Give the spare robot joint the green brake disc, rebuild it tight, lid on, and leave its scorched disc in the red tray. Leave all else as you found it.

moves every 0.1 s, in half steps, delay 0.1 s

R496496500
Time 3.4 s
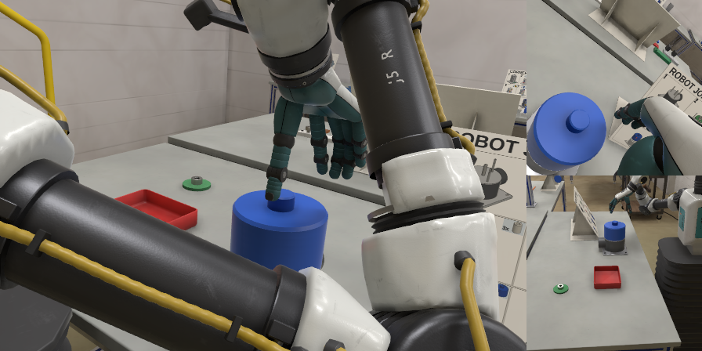C520 R513539364500600500561500579096t515488623i521606624m504606625r487607622l472604602e524545294

R496490500
R496474500e497478490
R496456500e495460488
R496442498502500498500e491446487
R494444499e493452493
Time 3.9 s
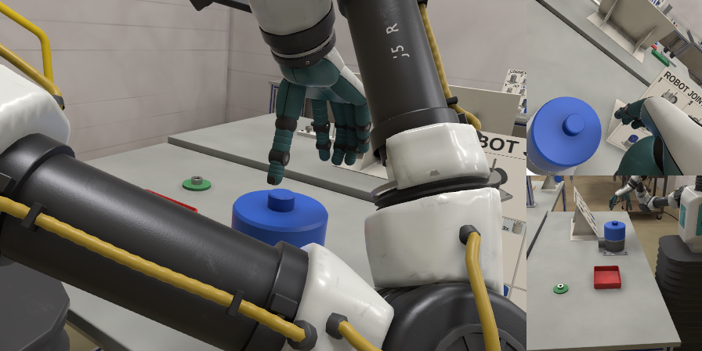C520 R514533364499600500561500579096t515488623i521606624m504606625r487607622l472604602e524541294

R498448500500500500500e493456495
R500458504e491458489
R498476504e492468479
R496492502e494484481
hold
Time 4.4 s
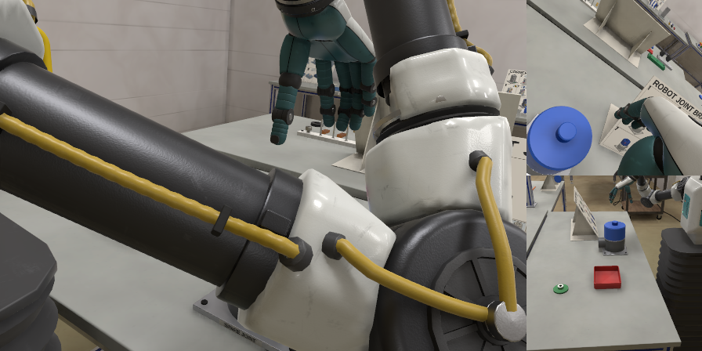C520 R513524364499600500561500579096t515488623i521606624m504606625r487607622l472604602e522531294

hold
hold
hold
hold
B499504500
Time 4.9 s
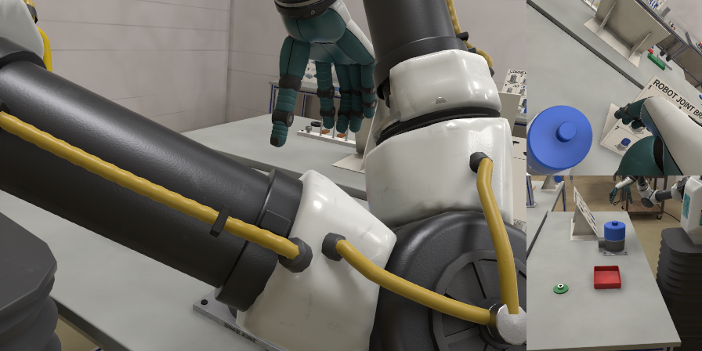C520 R514525364500600500561500579096t515488623i521606624m504606625r487607622l472604602e522531293

B497512500
B495520500
B493528500
B492535500
B490542500
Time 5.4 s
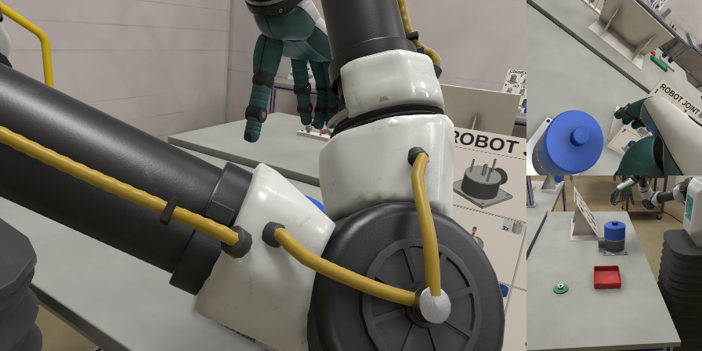C520 R505525367500600501561500579096t515488623i521606624m504606625r487607622l472604602e515531298

B488549500
B487554501
B486557501
B485561500
B484564500
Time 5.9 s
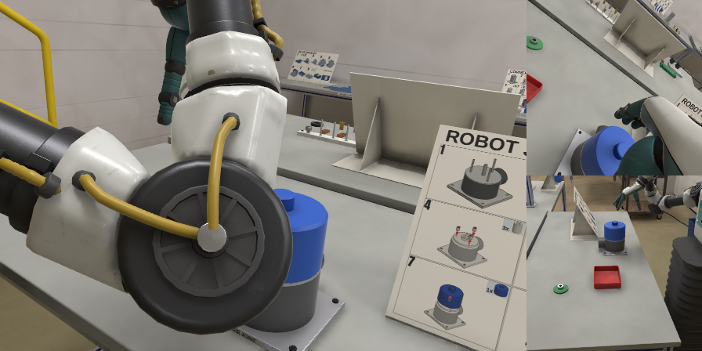C520 R480524379500600501561500579096t515488623i521606624m504606625r487607622l472604602e491531308

B484565500
B485565501
B485565501
B485564500
B485559500
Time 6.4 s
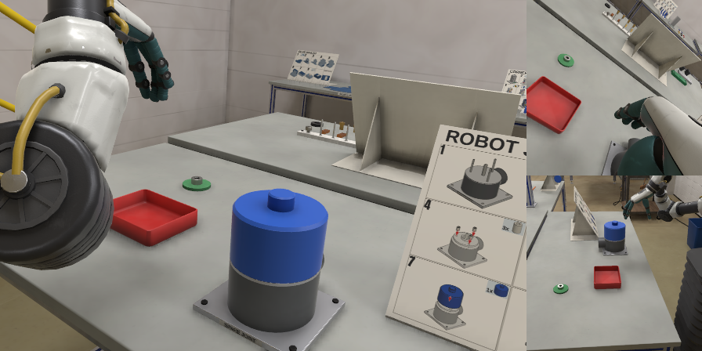C520 R448524393500600500561500579096t515488623i521606624m504606625r487607622l472604602e459531321

B486556500
B487551501
B489545500
B491538500
B493532500
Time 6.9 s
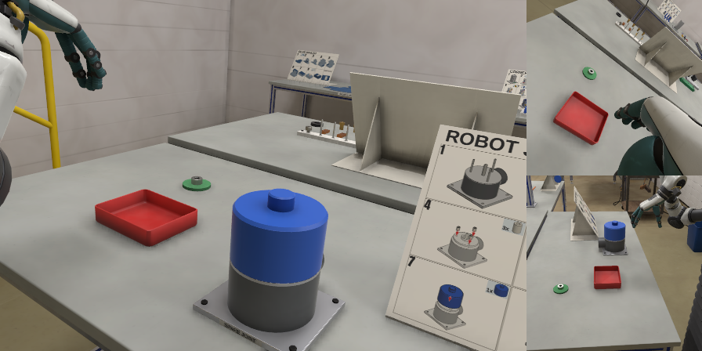C520 R422524403500600501561500579096t515488623i521606624m504606625r487607622l472604602e433531331

B494524501
B496516500
B498508500
hold
hold
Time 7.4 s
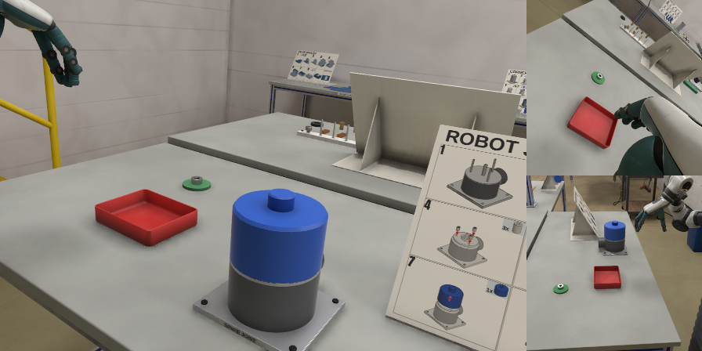C520 R414524407500600500561500579096t515488623i521606624m504606625r487607622l472604602e422530336

hold
hold
hold
hold
hold
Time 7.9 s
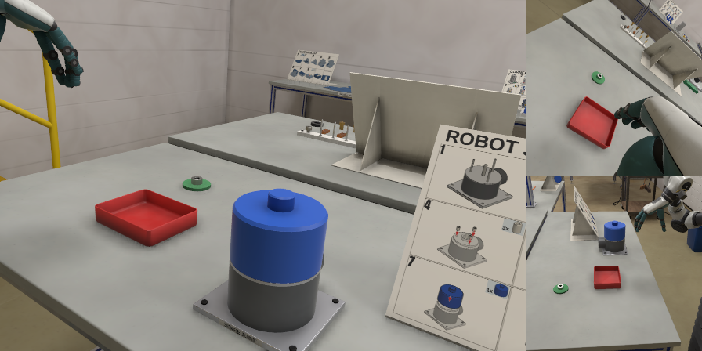C520 R414524407500600501561500579096t515488623i521606624m504606625r487607622l472604602e422531337

hold
hold
R494496503
R492498505502500502500
R489498507505500506500
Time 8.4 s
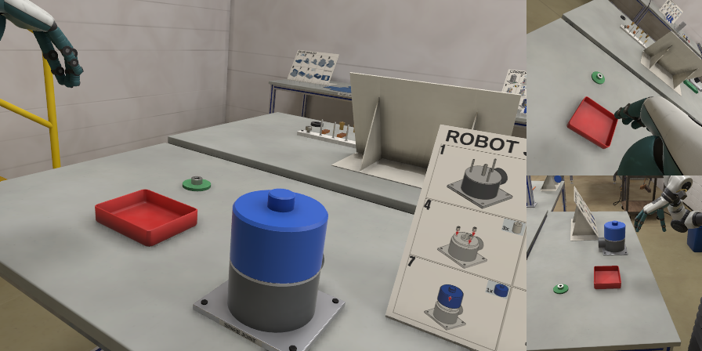C520 R414524407499600501561500579096t515488623i521606624m504606625r487607622l472604602e422531337

R487500507505500510500
R483500510507500513500
R479500514510500517500
R476500517512500521500
R472500519513500525500
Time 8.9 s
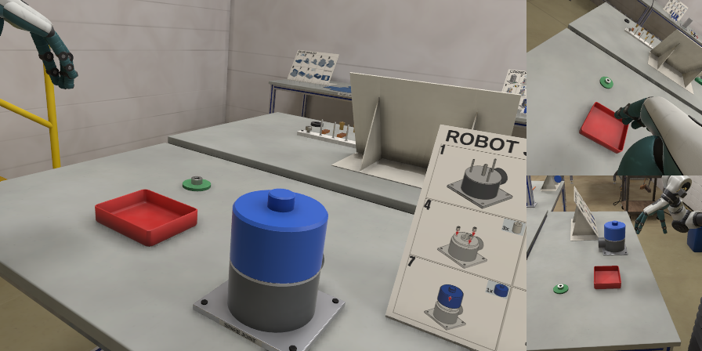C520 R410525410489599507561501579096t515488623i521606624m504606625r487607622l472604602e422532335

R468498519515502529500
R462496520516502535500
R460492520518504538500
R458486520519506546500
R458480520517508551500
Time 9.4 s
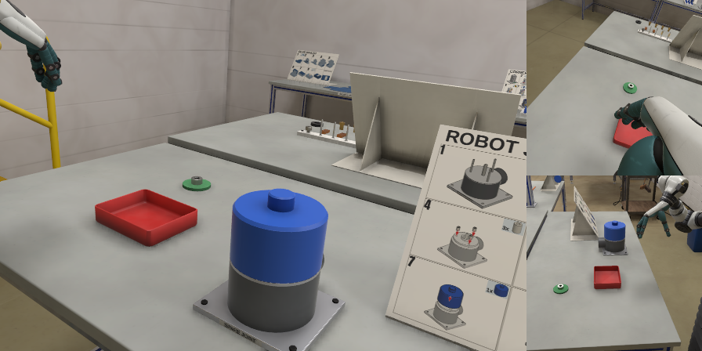C520 R401524415462590520561508579096t515488623i521606624m504606625r487607622l472604602e421533331

R460474522518510556500
R462468522516514563500
R468460521515516569500
R474452521514518573500
R484444522514522579500
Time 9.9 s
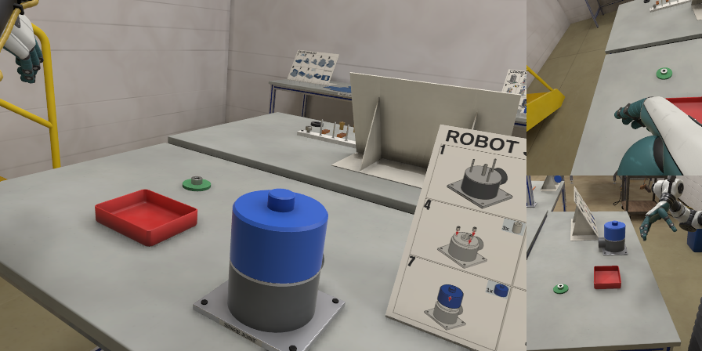C520 R390516421426556537559530575096t515488623i521606624m504606625r487607622l472604602e419533324

R498438522511526585500
R516432520509528592500
R534430521506532598500
R556432520502536602500
R576436520499538609500
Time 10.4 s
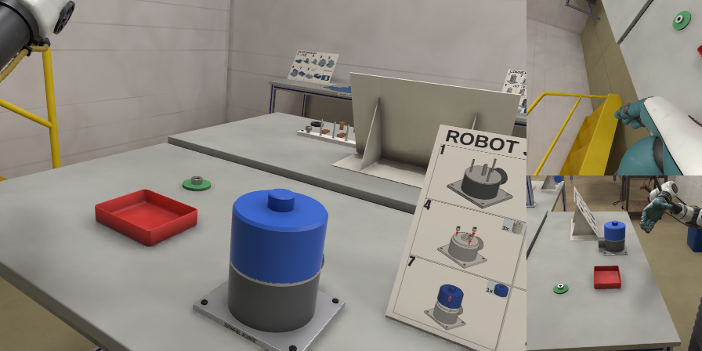C520 R394497426420489559539565565096t515488623i521606624m504606625r487607622l472604602e417531315

R594446516495538611500
R606458513495538611500
R616470510493538611500
R619482506493540609500
R621492502495538607500
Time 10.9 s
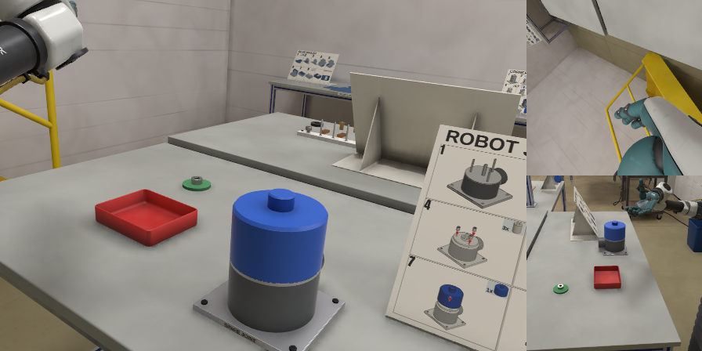C520 R423485430482441579486581557096t515488623i521606624m504606625r487607622l472604602e416522306

R618502498497538605500
R616512492499540605500
R609518489500540602500
R603524483504540598500
R596530480506542594500
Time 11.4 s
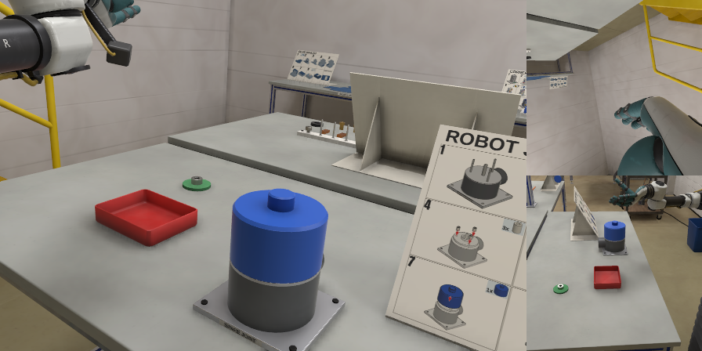C520 R456489427556461573445548568096t515488623i521606624m504606625r487607622l472604602e416509302

R590534475509544592500
R582536472511546589500
R575538468515548585500
R567540467516550579500
R561538464520552574500
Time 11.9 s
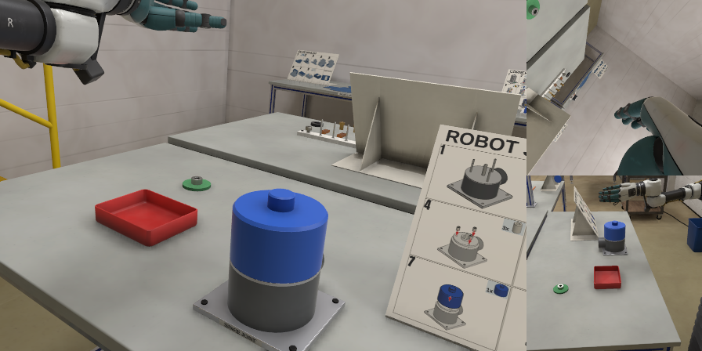C520 R479501418589516542457499590096t515488623i521606624m504606625r487607622l472604602e417495302

R552538462521556570500
R544536461521556564500
R540534462522558558500
R534532460524558554500
R528530461523558548500
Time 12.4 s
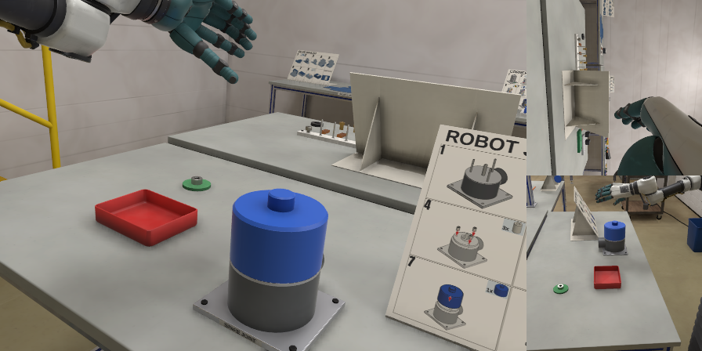C520 R492513407579561508513472595096t515488623i521606624m504606625r487607622l472604602e417482306

R522526462522556542500
R518522462522556536500
R514522462521556532500
R510518465519554528500
R509514467518552522500
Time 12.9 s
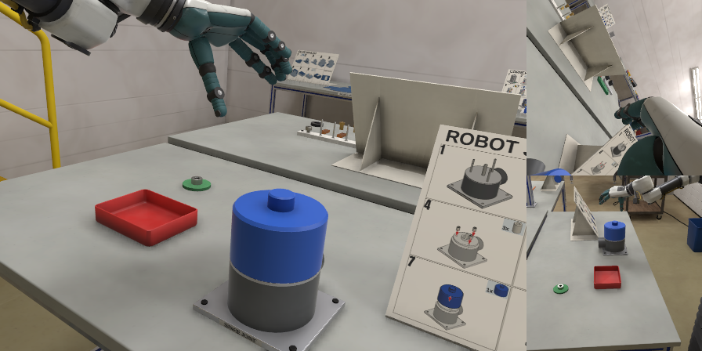C520 R496521396553584490564468570096t515488623i521606624m504606625r487607622l472604602e417472311

R505510469516550518500
R503510472514546515500
R501508474513542511500
R500506476513540509500
R498504478511536507500
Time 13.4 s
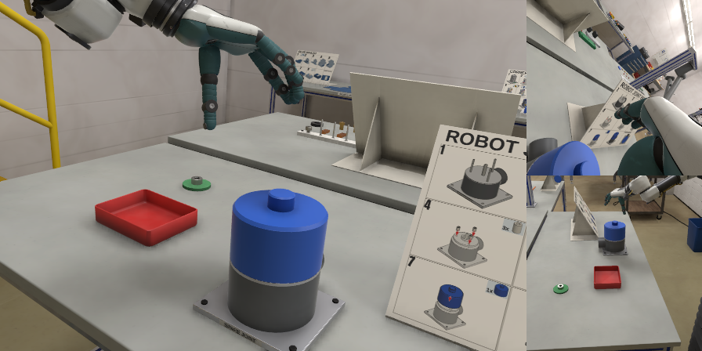C520 R498525388535592484590472534096t515488623i521606624m504606625r487607622l472604602e417465318

R498502480509532505500
R496502482506528503500
R496500484506524503500
R497498488504520502500
R497498490504516502500
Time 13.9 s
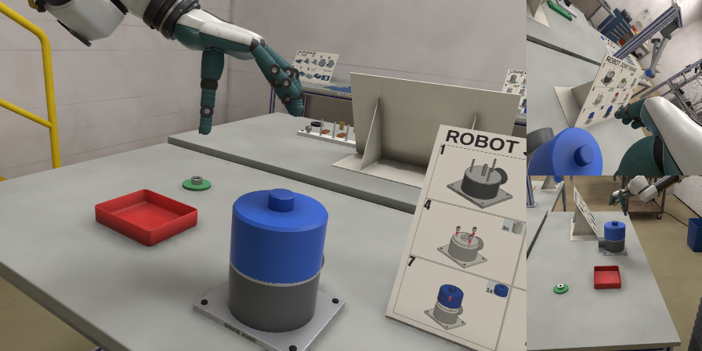C520 R498527384527595484596474508096t515488623i521606624m504606625r487607622l472604602e417461322

R495498492502512500500
hold
R496496498500502500500
hold
hold
hold
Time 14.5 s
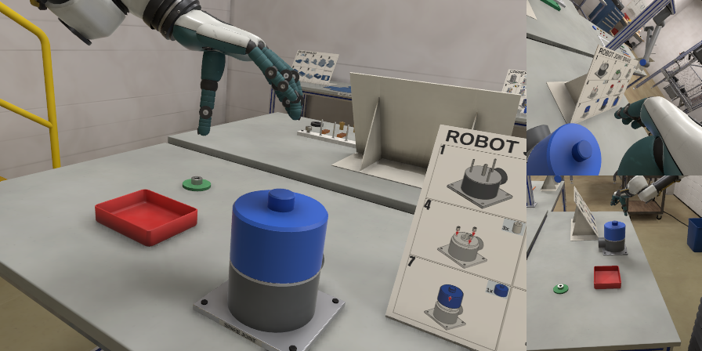C520 R497527382525595483597475501096t515488623i521606624m504606625r487607622l472604602e417460324

hold
R494494501
R494492501
hold
hold
R496496498
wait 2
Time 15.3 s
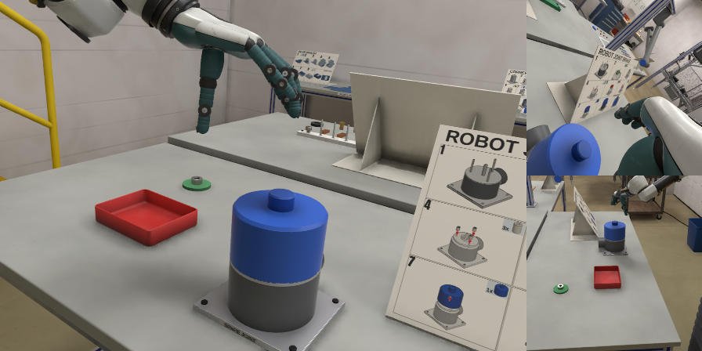C520 R497527382525595483597475501096t515488623i521606624m504606625r487607622l472604602e416460324

hold
Ri501500500m501500500r500484501l500495502
Ri502500500r500456492l502471507
Ri502500500m502500500r502438465l506442491
Rr503452448l507441463
Rr502478457l505467455
Rr501496480l501493468
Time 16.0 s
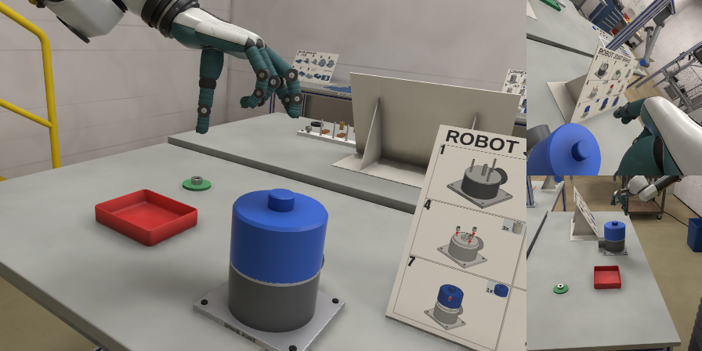C520 R497527382525595483597475501096t515488623i523606624m506606625r489543590l478546594e416460324

Rl500501489
Rr500500498
R498494498r500501496l500500497
R501490494r500500498l500500498
R507482485500502498500r500500498l500500498
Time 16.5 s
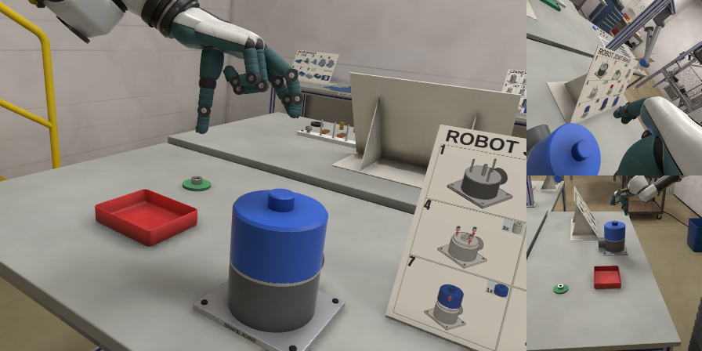C520 R497527382525595483597475501096t515488623i523606624m506606625r490540568l479539562e416460324

R514474476r500500499
R519464468500502496500
R524460457
R527454447502502496500
R528456437
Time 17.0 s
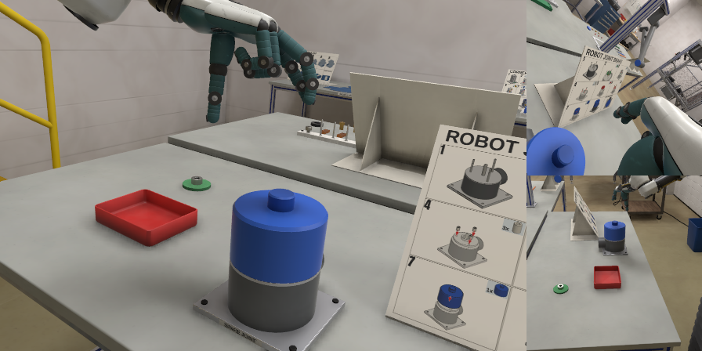C520 R501520376527595483596473500096t515488623i523606624m506606625r490540566l478539560e416463318

R527456429500504498500
R526462423500502502500
R526468421
R524478419500500504500
R520490422501500508500
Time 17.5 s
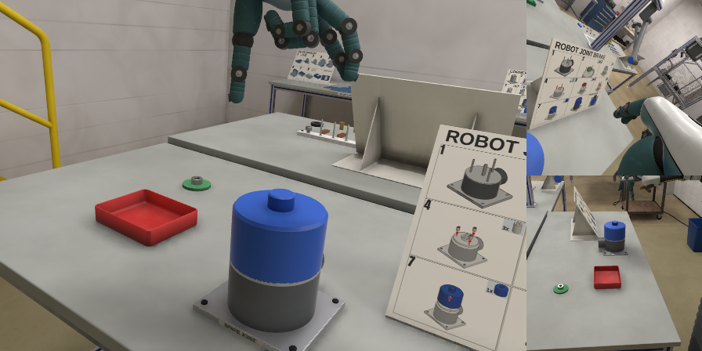C520 R509511358526595483596473498096t515488623i523606624m506606625r490540566l478539560e415475305

R517504426501496512500
R514516436501494512500
R511528449501490514500
R508536463502486516500
R504544481504480518500e515586527
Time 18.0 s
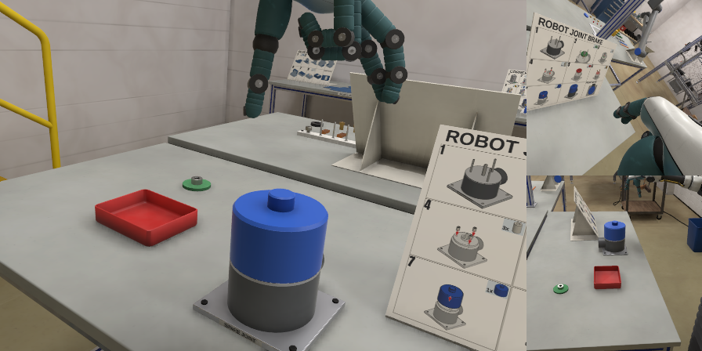C520 R513514341518597486598482502096t515488623i523606624m506606625r490540566l478539560e416494301

R502548500504476518500e518592540
R500552520504472516500e520584554
R497550534503468514500
R493544551503466514500
R492532563505464512500
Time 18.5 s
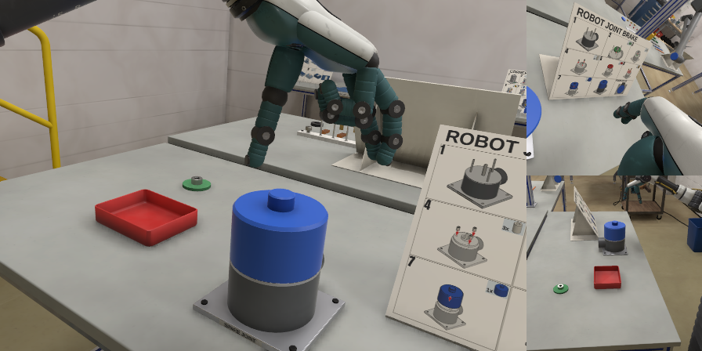C520 R514527343506600492597496523096t515488623i523606624m506606625r490540566l478539560e420513310

R492526575505462510500
R490520577505462508500
R488512580505464506500
R486504578504466504500
R485498574504468502500
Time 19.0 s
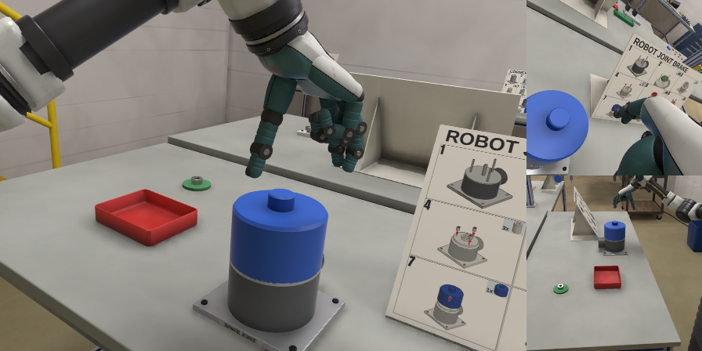C520 R512534361499600497585503552096t515488623i523606624m506606625r490540566l478539560e425521328

R487494566504470500500
R487492554502476498500
R488492543502482498500
R489492531502486498500
R492492519502490500500
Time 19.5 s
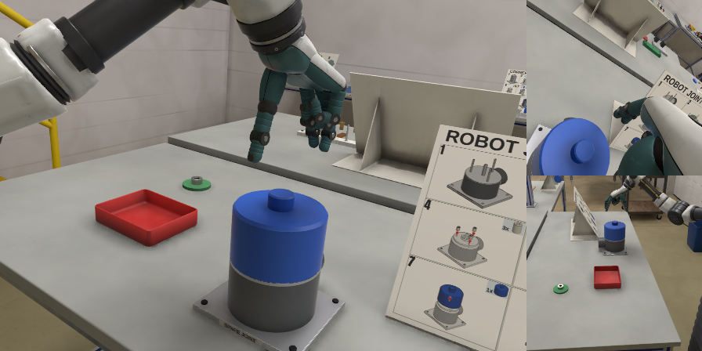C520 R510533376499600499571501571096t515488623i523606624m506606625r490540566l478539560e426521341

R493494507
hold
hold
hold
R496512498500508500500t500510501i501486501m500489500
